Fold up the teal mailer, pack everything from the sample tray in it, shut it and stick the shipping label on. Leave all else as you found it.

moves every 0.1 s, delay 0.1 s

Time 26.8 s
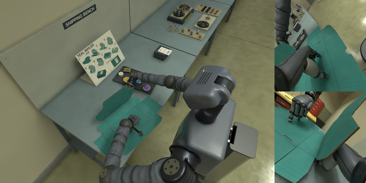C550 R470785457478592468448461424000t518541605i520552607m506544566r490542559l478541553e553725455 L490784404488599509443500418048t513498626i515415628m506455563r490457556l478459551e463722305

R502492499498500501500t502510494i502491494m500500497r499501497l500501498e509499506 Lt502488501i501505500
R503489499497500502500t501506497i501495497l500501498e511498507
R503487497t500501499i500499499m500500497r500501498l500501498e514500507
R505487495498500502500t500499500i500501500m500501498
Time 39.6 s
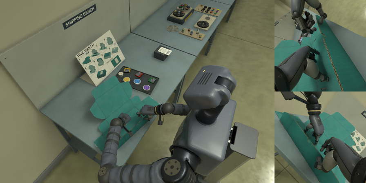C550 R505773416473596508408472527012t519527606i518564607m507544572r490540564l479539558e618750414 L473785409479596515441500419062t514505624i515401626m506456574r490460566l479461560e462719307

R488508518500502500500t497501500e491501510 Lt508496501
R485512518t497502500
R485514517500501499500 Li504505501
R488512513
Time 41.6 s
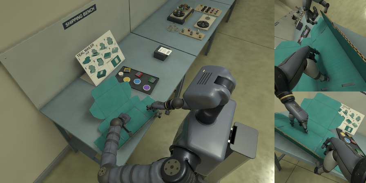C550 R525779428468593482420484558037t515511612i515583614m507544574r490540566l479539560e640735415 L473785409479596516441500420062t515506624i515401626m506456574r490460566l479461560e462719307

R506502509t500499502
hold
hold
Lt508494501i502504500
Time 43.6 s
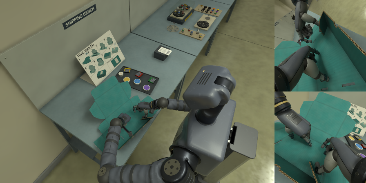C550 R500778425467592480421484559037t515511613i515583615m507544574r490540566l479539560e615750418 L473784409479596516440500420062t515506624i515401626m506456574r490460566l479461560e462719307

R525501535500501504500t500500501
R524500536500502504500t500499501
R517500538501503503500
R511501540502503502500 Lt508495501
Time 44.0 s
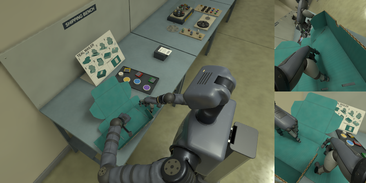C550 R510778440461590482424479561038t515511614i515583615m507544574r490540566l479539560e628741426 L473784409479596516440500420062t515506624i515401626m506456574r490460566l479461560e462719307

R509501540502504502500 Li502504501
R505502539501504502500
R490504536
R475505533
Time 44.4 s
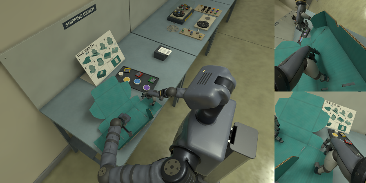C550 R512779457457589485427476564038t515510614i515583615m507544574r490540566l479539560e628736434 L473784409479596516440500420062t515506624i515401625m506456574r490460566l479461560e462719307

R469506531501500500500
R469507525
R472508504 Lt509494501
R478507484
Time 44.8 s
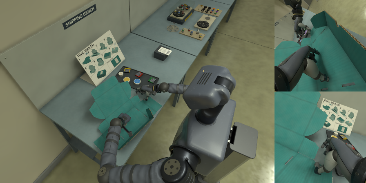C550 R499781466457589485427475564038t515510614i515583615m507544574r490540566l479539560e616739441 L473784409479596516440500420062t515506624i515401626m506456574r490460566l479461560e462719307

R496502477500501500500
R512497478500501501500 Lt509493502
R519496479500501502500
R519496477 Lt509492502
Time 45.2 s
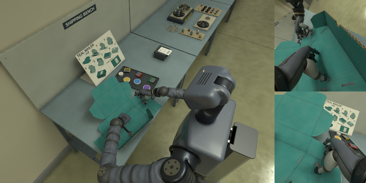C550 R502780456455588487428474564039t515510614i515585615m507544574r490540566l479539560e620743432 L473784409479596516440500420062t515506625i515401625m506456574r490460566l479461560e462719307

R517497467498502500500e520503473
R512498459497503499500m499500500e514507465
R501501457495502496500i501493500e500512467
R489502462494501494500i501494500e485516477 Li502504501
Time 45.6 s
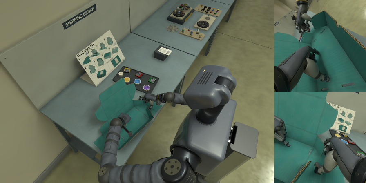C550 R507779440456589485431477568039t515510614i515585615m506543574r490540566l479539560e625746418 L473784409479596516440500420062t515506625i515401625m506456574r490460566l479461560e462719307

R477502469492501492500 Lt509493501
R469502477490502491500i501497499
R466502487491499491500i500499499
R472502497493496492500i500501500 Lt509494501
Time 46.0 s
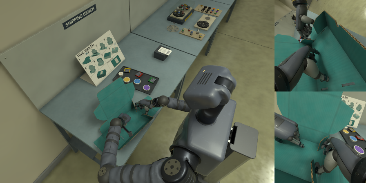C550 R496779430466591474430494571036t515510614i515580614m506544574r490540566l479539560e608754416 L473784409479596516440500420062t515505624i515400625m506456574r490460566l479461560e462719307

R498497511496497496500
R523492522498499499500i500502500
R534489526i500502500
R533489525t500503494i501497493 Lt508493501i501505501
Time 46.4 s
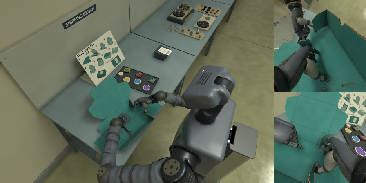C550 R503776437470591469428500569037t515511614i515582614m506544574r490540566l479539560e613749424 L473784409479596516440500420062t515506624i515400625m506456574r490460566l479461560e462719307

R522494520500499500500t501505493 Lt509493502
R513498515502496500500i501496495 Lt509492502
R510500514506485502500t500500501i499500500
R512500514509475505500t500510498i501490497m501500498r500501498l500500498
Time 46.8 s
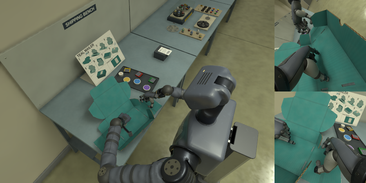C550 R512774444472591470421496561030t516515608i516578608m506544574r490540566l479539560e623740432 L473785408479596516440500420062t515505625i515400625m506456574r490460566l479461560e462719307

R513500515510471506500t500501499i500500499m501500500r500501500l501500500
R512500514510472506500t500507497i501493498m500500499r500500499l500500499
R510500513509475505500t500497499i499504501m500500501r500500501l500500501 Li502505502
R509501512508477505500
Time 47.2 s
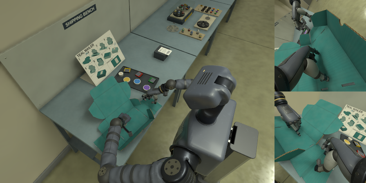C550 R518774449476594474404482522022t516521606i517572606m506544573r490540565l479539559e630717453 L473785409479596516440500420062t515505625i515401625m506456574r490460566l479461560e462719307

R508501512507479504500m500500501r500500501e494461527 Lt509493501
R508501512507480504500e500493504
R508501510507479504500e504516489
R510503510508476505500
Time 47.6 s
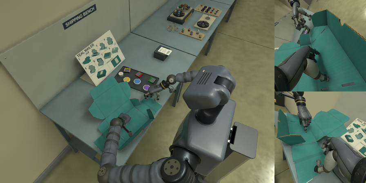C550 R522774454478595478404475489027t516518606i516576607m506544574r490540566l479539560e629711457 L473785409479596516440500420062t515506624i515401626m506456574r490460566l479461560e462719307

R510506512510473506500
R508510512510473506500 Li503505501
R505515509509475505500 Lt510493501
R503516506506483503500 Li503505500
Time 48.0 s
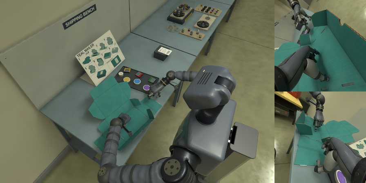C550 R527778459477596483419472449027t516518606i516576607m506544574r490540566l479539560e626719454 L473784409479596516440500420062t515506624i515401625m506456574r490460566l479461560e462719307

R501513504503493501500
R500509502 Lt509492502i502505501
Lt509491502
hold
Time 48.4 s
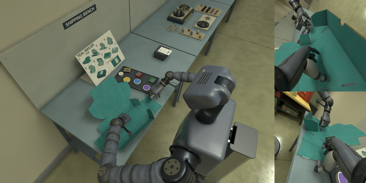C550 R528781460477596484422472444027t516518606i516576607m506544574r490540566l479539560e624721454 L473784409479596516440500420062t515506624i515400625m506456574r490460566l479461560e462719307

Lt510490502
hold
R498506501 Lt509490502
R498514500 Li501506502
R498516500
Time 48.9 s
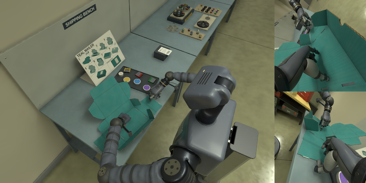C550 R527784459477596484422472444027t516518606i516576607m506544574r490540566l479539560e623723453 L472784409479596516440500420062t515505625i515400625m506456574r490460566l479461560e462719307

R498513501 Lt509491501
R496509498 Li502506502
R493504495 Lt510492502
R491504492 Li502507502
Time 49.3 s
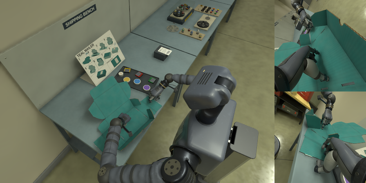C550 R526787459477596484422473444027t516518606i516576607m506544574r490540566l479539560e622725452 L473785408478596516440500420061t515505625i515401626m506456574r490460566l479461560e462719307

R490503491
R491504492
hold
Rt501503499 Lt510492501
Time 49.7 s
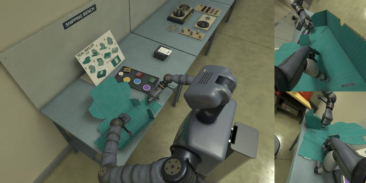C550 R525787458478596485422474443031t516515607i516576607m506544574r490540566l479539560e621725453 L473785409479596516440500420062t515506625i514402626m506456574r490460566l479461560e462719307

R493505494t501504499 Li503504501
R493502493
R493499493t501505498
R493496493498500501500t501506498 Li503503500
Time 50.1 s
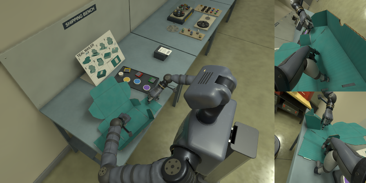C550 R525787457478596485422474443031t516514608i516576607m506544574r490540566l479539560e621725453 L473784409479596517440501420063t515507624i515403626m506456574r490460566l479461560e462719306

R494493494
R494489494t501507497
R493487493t501508496e501493505 Lt509489502i502502501
R491487492
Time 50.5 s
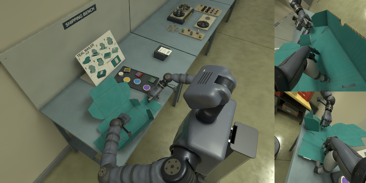C550 R524782457478596485422473443030t516515608i516576607m506544574r490540566l479539560e622722454 L472785408479596517440501420063t515508624i515402625m506456574r490460566l479461560e462719306

R489487490t500507496 Li502501501
R487488487t500506497 Lt510489502
R486489485 Lt510488502
R487495487t499504498 Li503500500
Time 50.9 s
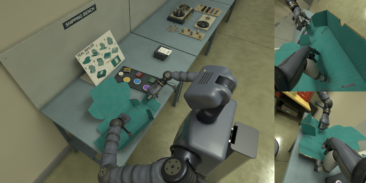C550 R522775454478596485422473443024t517521605i516576607m506544574r490540566l479539560e622719456 L472785408479596517440501420063t515507624i515402626m506456574r490460566l479461560e462719306

R491502492
Rt499499500 Lt510488502
Rt499497501
Rt499496502 Li503501501
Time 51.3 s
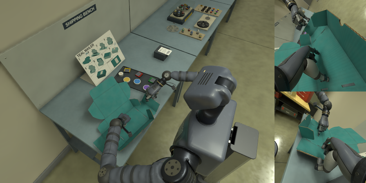C550 R521773452478596485422473443022t516523604i516576607m506544574r490540566l479539560e622719457 L472785408479596516440500420062t515506624i515401625m506456574r490460566l479461560e462719306

Rt500496502
Rt500496502 Lt511488502
Rt500497501 Li503500501
Rt500498501
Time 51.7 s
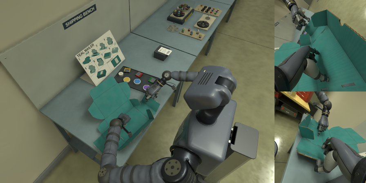C550 R521773453478596485422473443028t516517606i516576607m506544574r490540566l479539560e622719457 L472785408479596516440500420062t515506624i515401626m506456574r490460566l479461560e462719306

hold
hold
hold
Li503499500
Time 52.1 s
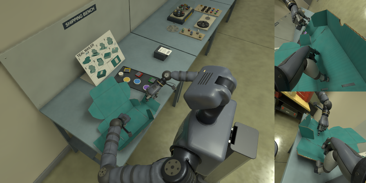C550 R521773453478596485422473443029t516516607i516576607m506544574r490540566l479539560e622719457 L472785408479596516440500420062t515506624i515402626m506456574r490460566l479461560e462719306

R501508502
R510511511t500502499
R513518516
R511526515 Li503499499
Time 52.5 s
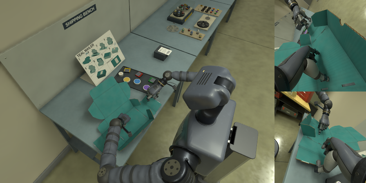C550 R524778456478596484422472443028t516517606i516576607m506544574r490540566l479539560e623720455 L472784408479596516440500420062t515506624i516401626m506456574r490460566l479461560e462719306

R506528508
R499521501 L502515498
R492512494 Li502500500
R487505489
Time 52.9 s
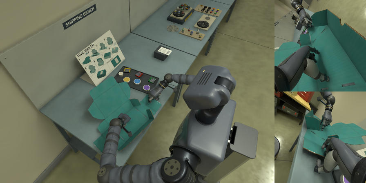C550 R525787457477596484422472443027t516518606i516576607m506544574r490540566l479539560e621725452 L472784408479596516440500420062t515506624i516400625m506456574r490460566l479461560e462719306

R486492488 Li502501501
R489476491e501487510
R491469493 L502515497
R491472492 Li502501501
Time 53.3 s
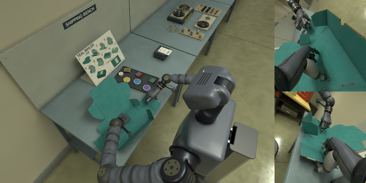C550 R520778452478596484422473443027t516518606i516576607m506544574r490540566l479539560e621721455 L472784408479596516440500420062t515506624i516400625m506456574r490460566l479461560e462719306

R489476492 Li501501501
R489478492
R488480490
R487482488 Lt510489502
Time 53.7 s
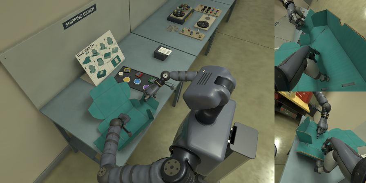C550 R516768447477596484422472443028t516517606i516576607m506544574r490540566l479539560e620718458 L472785408479596516440500420062t515506624i515401626m506456574r490460566l479461560e462719306

R485484487t501499500
R484485487
R484487486 Li502500500
R483490484
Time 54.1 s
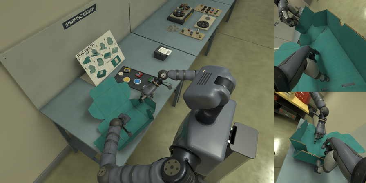C550 R510761441478596484422472443028t517517607i516576607m506544574r490540566l479539560e616718460 L472785408479596516440500420062t515506624i515401626m506456574r490460566l479461560e462719306

R482492483 Li502500499
R482493484t500501500
R479496481 Lt510489502
R474500474
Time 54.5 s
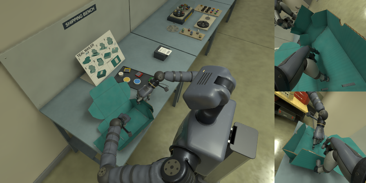C550 R502757433478596484422472443028t517517607i516576607m506544574r490540566l479539560e608723461 L472785408479596516440500420062t515506624i515400624m506456574r490460566l479461560e462719306

R471506471
R471511472 Li502500501
R478512480
R489507492
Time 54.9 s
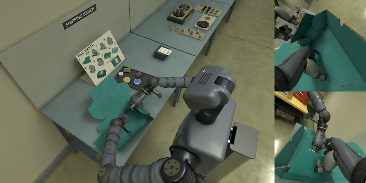C550 R491760421478596484422473443027t516518606i516576607m506544574r490540566l479539560e596732457 L472785408479596516440500420062t515506625i515400625m506456574r490460566l479461560e462719306

R499501500
R503496503t499500500 Lt509490502
R505492504 L501510497t502490500i500510500
R506489504t500499500 L500501496t501489498i500513495
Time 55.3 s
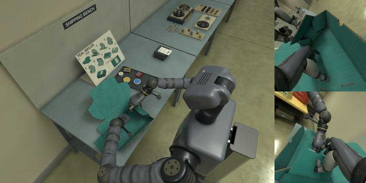C550 R492758421477596484422472443027t515518607i516576607m506544574r490540566l479539560e597731457 L472785408479597515440500420062t514505624i514400625m506456574r490460566l479461560e461719306

R507487504500507497500 L499488495t501488496i501514494
R508485501500518494500 L498474495t501489490i501508493
R510486497500526491500 L498465494501496498500t499496494i500503494
R512489492499529490500e501511490 L497464493502490494500t499497494
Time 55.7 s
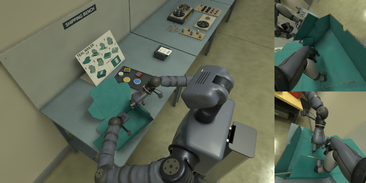C550 R496753422482598488409479463028t516517607i516576607m506544574r490540566l479539560e600729458 L471775406481597515442501418039t515491617i515416617m506456574r490460566l479461560e459715303

R510494489499530490500e493520483 L494466491503483490500t500490498i501510498m500500499r500500499l500500499
R508499487500530490500e484525479 L490470486503476487500t499499498i500500499m499500500r500499500l500501500
R507502485500530490500e477527475 L487477479503473485500t500502499m500500501r500499500
R506503484500530490500 L485485473504472485500i499495500m500500501r500500501
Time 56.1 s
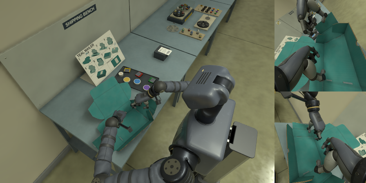C550 R500751417493599492401493508028t516517607i516576607m506544574r490540566l479539560e594739450 L468762400494599515474513404035t515488614i515418615m506456574r490459566l478461560e458713291

R506503483500529490500 L483491469504472485500l501500500
R506504483500529490500 L483495467503472484500
R505504486500525491500 L487497473503477487500
R503503491501516493500 L493500483502486492500
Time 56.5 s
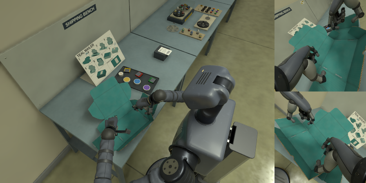C550 R503752410502600492413506548028t516517607i516576607m506544574r490540566l479539560e581748437 L461758387508597521517519403038t515490614i515417615m506456575r490460566l479461560e462715273

R502502495501509495500 L497501490501491495500
R501502496500507497500 L498502492500493496500
R497499491499505499500e480483523 L498501492501493496500
R499500492500506498500e470451563 L498501490501493496500
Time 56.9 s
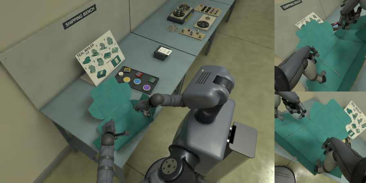C550 R503753407505599491419510558028t516517607i516576607m506544574r490540566l479539560e573747438 L460759382513596524530519407038t515490614i515417615m506456575r490460567l479461560e465716268

R504504500500509496500e472446559 L497501490501493496500
R505504502499509495500e478463533 L497503491501492496500
R505502497499506497500e482476516 L502508483502485492500
R504501494500504498500e485482510 L508514475503478488500
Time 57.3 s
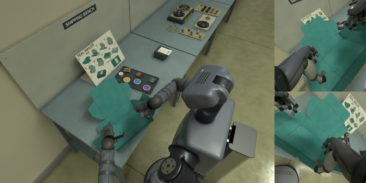C550 R505754406509599490427513568028t516517607i516576607m506544574r490540566l479539560e563729456 L460760377517595528546517413038t515490614i515417615m506456575r490460567l479461560e469717262

R503501494e491490505 L510514476502482491500
Re497497502 L509511483501492495500
L505507493500498498500
L501503499
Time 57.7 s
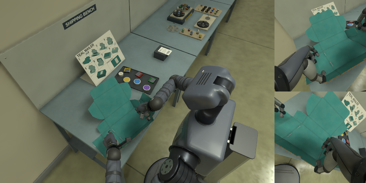C550 R505754405510599490429514569028t516517607i516576607m506544574r490540566l479539560e561727457 L463765369521592533562514422038t515490614i515417615m506456575r490460567l479461560e475720254

hold
hold
hold
hold
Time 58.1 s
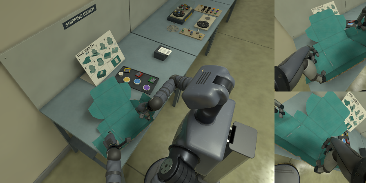C550 R505754405510599490429514569028t516517607i516576607m506544574r490540566l479539560e561727457 L463765370521592533561514422038t515490614i515417615m506456575r490460567l479461560e475720255

R501500500
Re499497501
R501499499
hold
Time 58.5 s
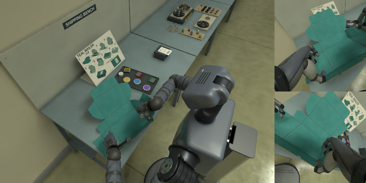C550 R506754405510599490429514569028t516517607i516576607m506544574r490540566l479539560e560726457 L463765370521592533561514422038t515490614i515417615m506456575r490460567l479461560e475719255

hold
R500500500
Ri500501501
Rt501497506i500505508m500500508r500499503
Rt502489514i501516516m499506527r500498518l502497509
Rt501479516i502524514m498532545r497519546l500505534
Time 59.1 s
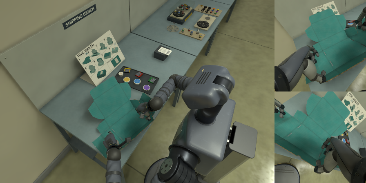C550 R506754405510599490429514569032t517515611i516581614m506543580r490539569l479539560e560726457 L463765370521592533561514422038t515490614i515417615m506456575r490460567l479461560e475719255

Rt499476509i504518507m499554539r496552551l496535547
Ri502510501m500548521r496565532l490563531
Rt498492500i503503500m499528504r500546507l493553509
Ri502502500m499515500l499528495
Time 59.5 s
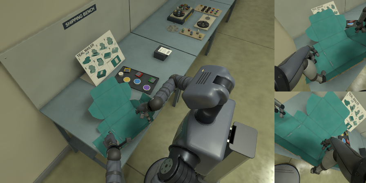C550 R506754405510599490429514569096t516490623i519605624m505596626r486595624l472585609e560726457 L463765370521592533561514422038t515490614i515417615m506456575r490460567l479461560e475719255

Rr501506498l501511494
Rt500499500
Rm500501500r500502500
Rl499504498
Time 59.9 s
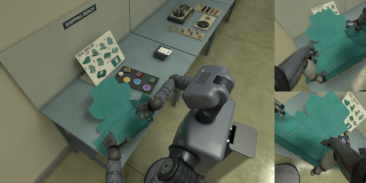C550 R506754405510599490429514569096t515488623i521605624m504606625r487607621l473601604e560726457 L463765370521592533561514422038t515490614i515417615m506456575r490460567l479461560e475719255

hold
R499515496499501499500
R496537491498502498500
R494549488497502497500e507515490
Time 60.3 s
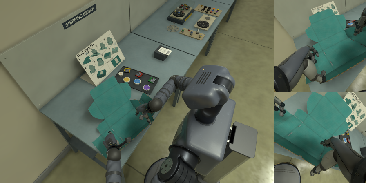C550 R505762403512599489430516569096t515488623i521605624m504606625r487607621l472605602e562729455 L463765370521592533561514422038t515490614i515417615m506456575r490460567l479461560e475719255

R494548488497502497500
R496539492498501498500
R499528497
R501520500
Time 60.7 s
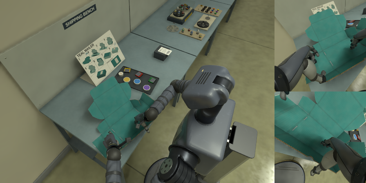C550 R503779399515598485431521570096t515488623i521605624m504606625r487607621l472605602e564734451 L463765370521592533561514422038t515490614i515417615m506456575r490460567l479461560e475719255

R501514501t500504501i500499500m500499500r500499500l500499500
R499509501498500499500t500506501r500495500l500497502
R498507503495500495500t500511503i500497501m500499501r500492500l500495503
R496506505493500492500t500514502i500496501m501497501r500493500l500495503
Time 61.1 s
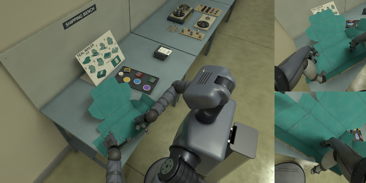C550 R502781400515598484432522570093t515494625i521600626m503603624r487602622l472602604e565734451 L464765369521592533561514422038t515490614i515417615m506456575r490460567l479461560e475719255

R495506506492500491500t500515502i500495501m501497502
R496506506492500492500
R496507505492500492500t500509500i500498500m501500501r500498500l500498501
R497508505492500491500t500507500m501502501r500498500e498495504
